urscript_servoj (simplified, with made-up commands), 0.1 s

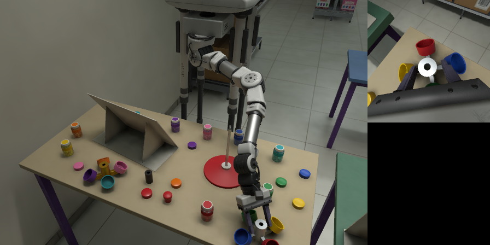R joints -63 91 117 61 111 42 118, 855 474 61, 42 44 -79, 72 -69 0, 62. Torso joints 680. Base. Camera 1470 478 926, -73 -35 -59, -42 91 -2
servoj([-1.1042, 1.5848, 2.0424, 1.0587, 1.9403, 0.7413, 2.0628])
rq_move(112)
set_torso([0.680])
set_base([0.000, 0.000, 0.0000])

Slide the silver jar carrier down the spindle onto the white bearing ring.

servoj([-1.1083, 1.5852, 2.0445, 1.0666, 1.9537, 0.7340, 2.0473])
rq_move(205)
